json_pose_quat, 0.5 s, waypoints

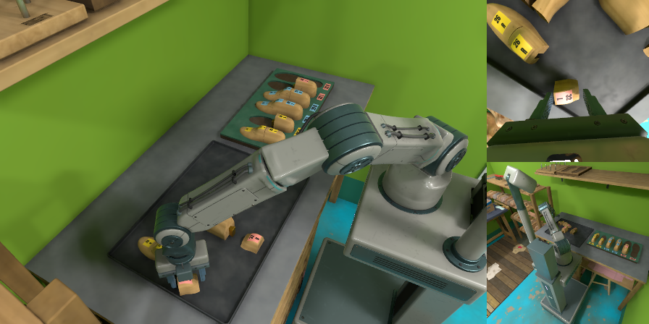R 488 455 34, 0 0 -100, -77 -64 0, 59. Base. Camera 202 727 802, 31 -63 -71, -90 -44 0
{"arm": {"position": [0.488, 0.455, 0.034], "rotation": [0.001, -0.907, 0.422, 0.002], "gripper": 0.059}, "base": [0.000, 0.000, 0.000]}

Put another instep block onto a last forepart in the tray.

{"arm": {"position": [0.489, 0.456, 0.027]}}
